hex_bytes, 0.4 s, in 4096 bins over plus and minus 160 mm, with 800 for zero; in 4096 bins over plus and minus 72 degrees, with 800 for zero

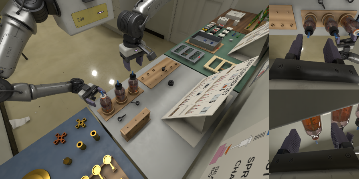R -213 539 379, 85 0 -53, 53 0 85, 74. L -18 358 433, 0 100 0, -83 0 -55, 52. Base. Camera 608, -3 78 63, 100 3 0

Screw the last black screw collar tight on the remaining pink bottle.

7FC7A780580080080035A8D6448AA97F88026B7731800800800
